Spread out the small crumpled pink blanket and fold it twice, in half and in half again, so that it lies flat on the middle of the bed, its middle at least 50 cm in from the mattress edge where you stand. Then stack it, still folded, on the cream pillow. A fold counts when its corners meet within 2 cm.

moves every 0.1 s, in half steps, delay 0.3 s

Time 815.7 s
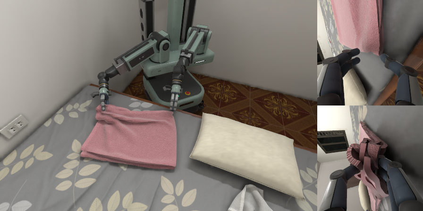C547 R414681409518531407494595531009t500479647i512506648m488506647e423654478 L519681414486564425512577563046t500532645i512469646m488469646e539638482

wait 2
R502478500500498500500 L494488500t500501500i500499500m500499500
R504460500500496500500 L486480503500498500500t500502500i500498500m500498500
R504444500498494500500 L480472503
R504440500498494500500 L476472503500496500500t500502500i500498500m500498500
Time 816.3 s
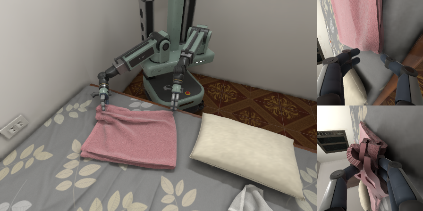C547 R414680409518531407494595531009t500479647i512506648m488506647e423653478 L520681414486564424512577563046t500532645i512469646m488469646e539638483

R504438498498494500500 L462478502
R504438498498494500500 L446486503502500500500t500502500i500498500m500498500
R504438498498494500500 L434490503502502500500
R504438500498494500500 L428494503502504500500t500502500i500498500m500498500
